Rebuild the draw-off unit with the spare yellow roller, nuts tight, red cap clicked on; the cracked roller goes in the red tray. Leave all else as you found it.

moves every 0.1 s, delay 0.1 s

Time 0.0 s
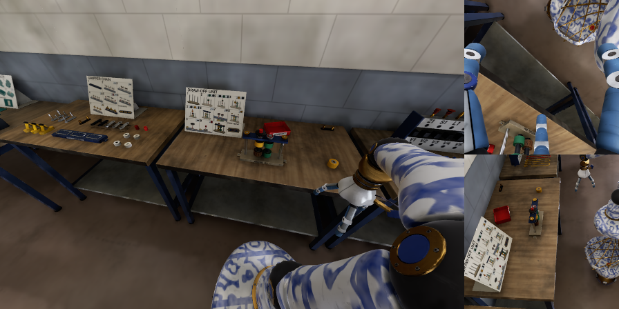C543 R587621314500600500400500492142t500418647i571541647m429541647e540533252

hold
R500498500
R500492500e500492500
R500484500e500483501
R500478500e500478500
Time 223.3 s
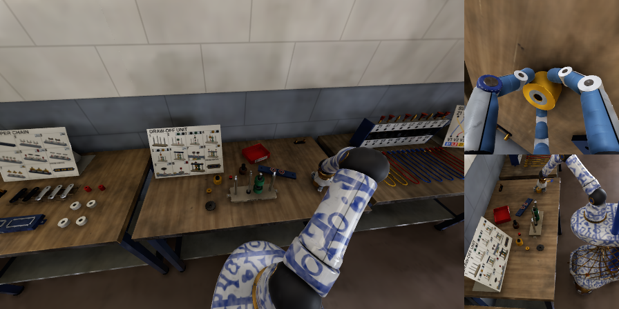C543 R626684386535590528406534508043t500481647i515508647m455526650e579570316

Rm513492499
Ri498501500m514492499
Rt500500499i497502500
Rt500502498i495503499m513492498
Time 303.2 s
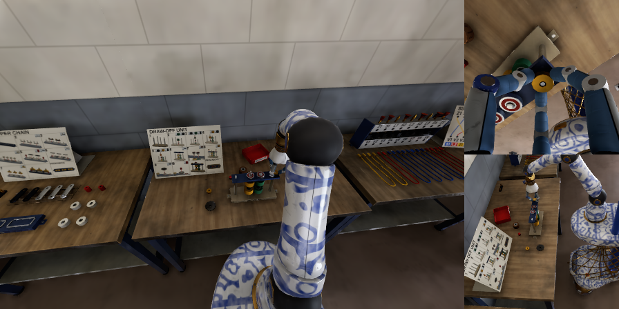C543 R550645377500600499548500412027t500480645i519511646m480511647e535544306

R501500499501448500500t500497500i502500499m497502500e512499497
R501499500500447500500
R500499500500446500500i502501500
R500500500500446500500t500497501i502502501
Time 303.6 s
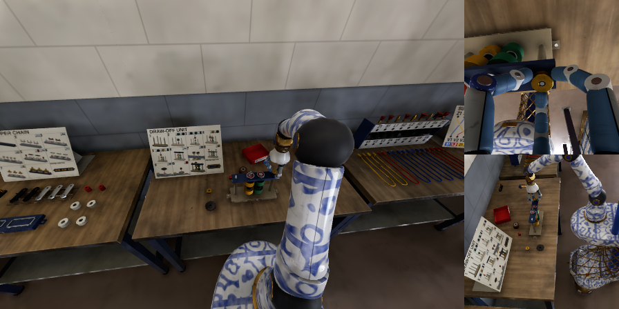C543 R551645377500600500595500469032t500478645i521511645m477513646e540544305

R500500500500445500500t500496501i502502501m499501500
R500500500500445500500t500496501i502502501
R500500500500446500500t500497501
R500500500500446500500t500498501
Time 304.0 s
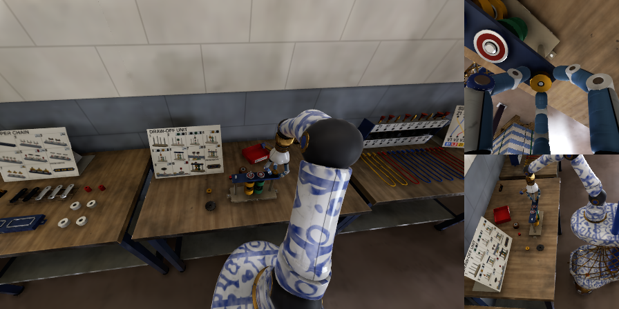C543 R550645376501600500588499547037t500474646i523513646m476513646e543544305

R501500500500446500500e513501499
R501500500500446501500i501500500
R500500500500447500500
R500500500500446500500
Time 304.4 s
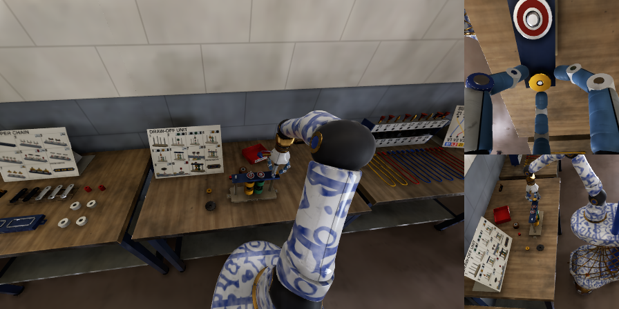C543 R551645377500600501528499596039t500472647i524514646m476514646e548544304

R500500500500446500500
R500499500500446500500
R500500500500446500500
R500500500500446500500
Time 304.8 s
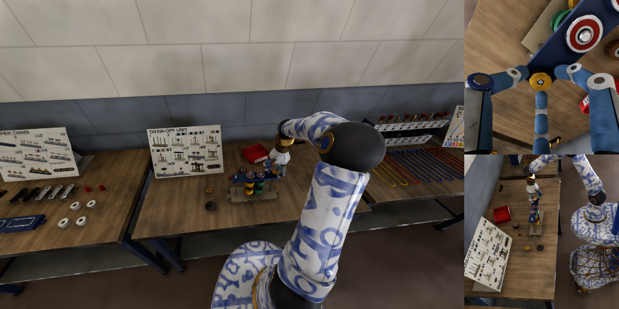C543 R550645377500600501451499587039t500472647i524514646m476514646e552545304

R500500500500446500500e515505499
R500499499500445500500
R500500499500446500500
R500500500500447500500
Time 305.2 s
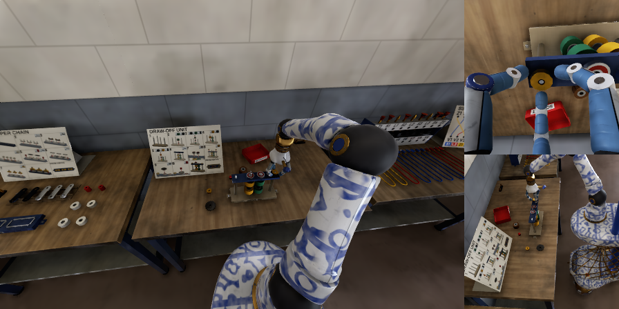C543 R551645376500600500403500526039t500472647i524514646m476514646e558546303

R500500500500447500500
R501500500500446500500
R500500500500445500500
R500500500500446500500e518508501
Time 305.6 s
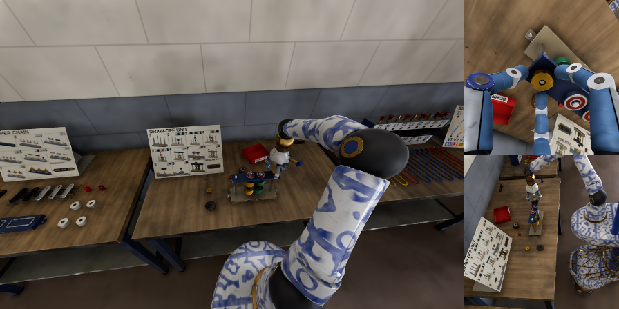C543 R551645376500600500414500450039t500472647i524514646m476514646e564549303

R500500500500447500500
R500500500500450500500
R500500500500468500500
R500500500500488500500
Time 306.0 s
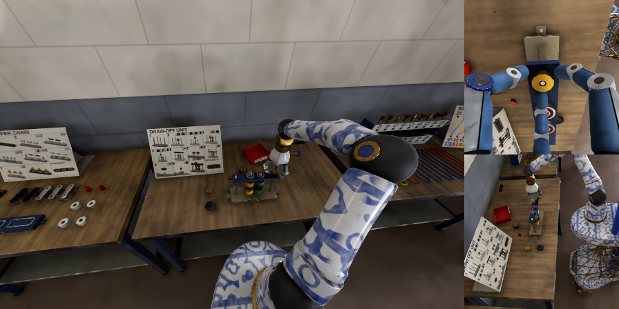C543 R550645377500600500470500405039t500472647i524514646m476514646e570552303

hold
hold
R500500500500502500500t500503500i498499500m502499500
R500500499500503500500t500505500i496498500m504498500
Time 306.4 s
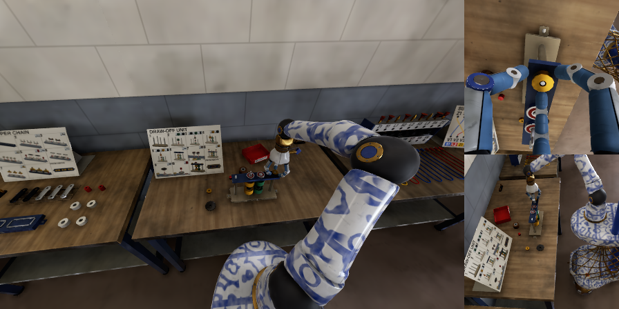C543 R551645377500600500474500403039t500472647i524514646m476514646e570552303

R500499500500504500500t500505500
R500499500500507500500t500505500i496498500m504498500
R500500500500511500500i496498500m504498500
R500500500500517500500t500510496i487493494m513492494
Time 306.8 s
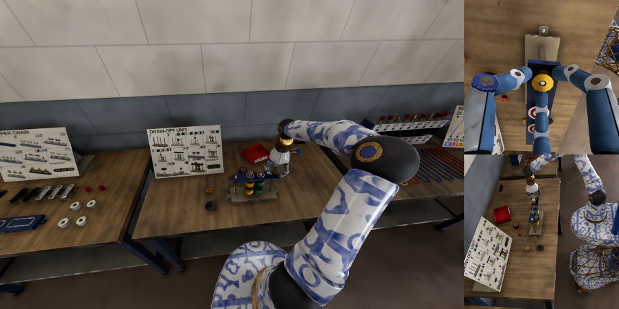C543 R551645377500600500466500406029t500478647i520511646m480511647e569552303

R500500500500531500500t500522488i473484483m528484482
R500500500500545500500t500519490i476487485m524486485
R500499500500552500500t500516492i478488487m521487487
R500499500500553500500t500518491i476488486m522486486
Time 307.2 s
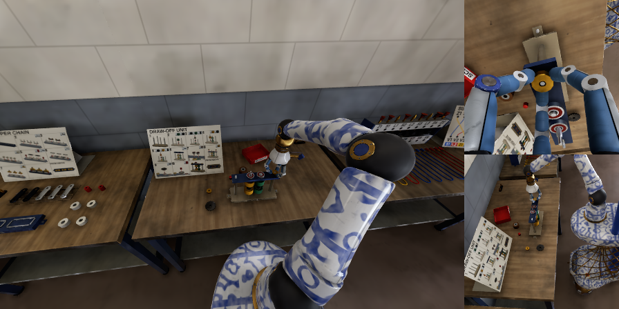C543 R551646376500600500424500435023t500482645i518509645m484511645e564549303

R500499500500553500500i475488485m523485485
R499499500500553499500
R499499500500554499500
R499499500500553500500
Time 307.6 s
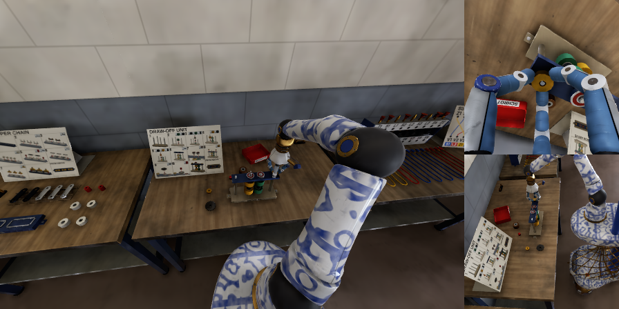C543 R551646376500600500400500508023t500481645i518509645m484510645e557546303

R500499501500553500500i475489485m522486485e491498500
R499499501500553500500i476489486m521486486
R499499501500553500500
R499499501500552500500t500517491i477490487m521487487
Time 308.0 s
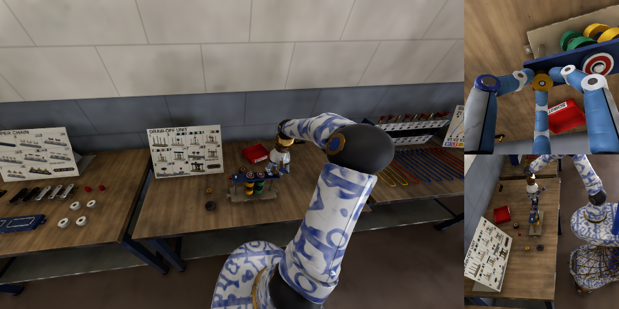C543 R551645376500600500435500576023t500481646i518509645m483509645e553545304

R499499501500553500500
R499499501500554500500m520488487
R499499501500554500500
R500499501500554500500
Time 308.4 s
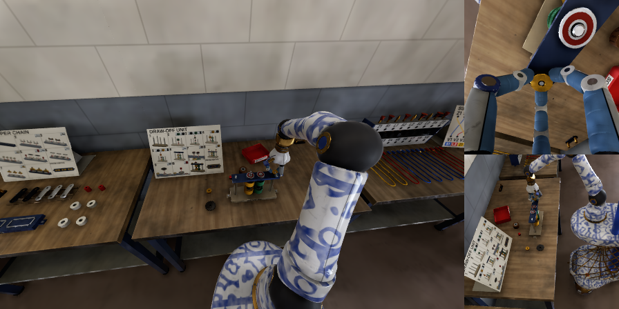C543 R551645376500600500507500600023t500481646i517509645m483509645e548544304

R500499501500553500500
R500499501500553499500t500518491m523488486
R500499501500553499500
R500499501501553500500
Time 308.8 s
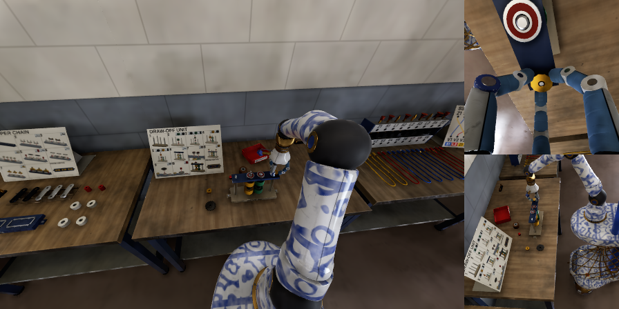C543 R551645376500600500575500566023t500481646i517510645m482509646e543544305

R500499501501554500500
R500499501500553500500e494500501
R500499501499553500500
R500499501500553500500
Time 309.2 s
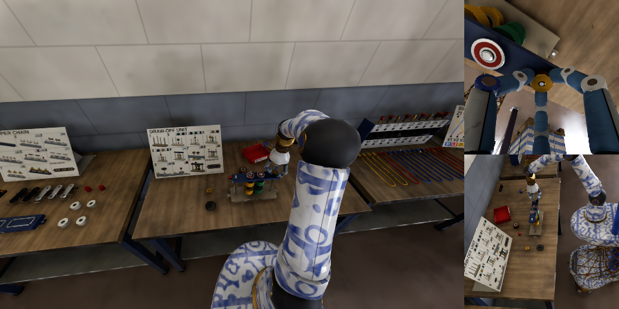C543 R551645376500600500600500494023t500481646i517510645m482509646e540544305

R500499501500553499500
R500499501500554499500i480488488m522488487
R500499501500553500500
R500499500500549500500t500516492m522488487
